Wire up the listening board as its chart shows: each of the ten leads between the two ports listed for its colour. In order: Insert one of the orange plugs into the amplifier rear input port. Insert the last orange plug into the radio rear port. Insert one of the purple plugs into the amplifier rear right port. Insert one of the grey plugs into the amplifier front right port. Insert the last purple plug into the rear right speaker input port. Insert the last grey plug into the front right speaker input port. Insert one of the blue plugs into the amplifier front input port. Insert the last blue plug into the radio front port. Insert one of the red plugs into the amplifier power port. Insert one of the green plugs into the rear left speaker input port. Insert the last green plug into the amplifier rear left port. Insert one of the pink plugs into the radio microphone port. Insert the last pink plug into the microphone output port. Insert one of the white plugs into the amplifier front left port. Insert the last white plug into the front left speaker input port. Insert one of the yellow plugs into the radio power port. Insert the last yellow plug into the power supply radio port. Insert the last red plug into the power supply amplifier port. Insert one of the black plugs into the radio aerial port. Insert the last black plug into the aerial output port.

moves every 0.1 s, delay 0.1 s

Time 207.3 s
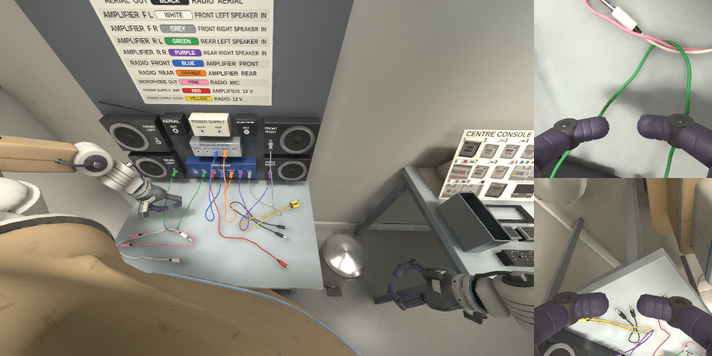C550 R582635274467590529434500425020t500481630i500518631e635551212 L406652332515598513404518479020t500519630i500482631e373540295 E526550

L466520457496491508500
L470524463496492508500
L476528471497492508500
L486526482498494506500
L494519491498496503500
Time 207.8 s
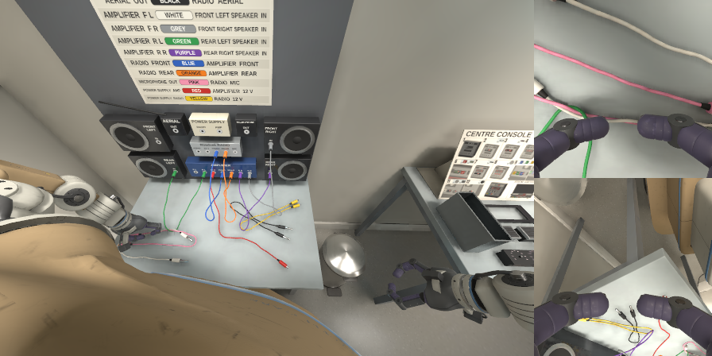C550 R582635274467590529434500425020t500481630i500518631e635551213 L391664314500600508407503464020t500519630i500482631e373542295 E526550

L498510495
hold
hold
hold
L496505504t500494500i500505500
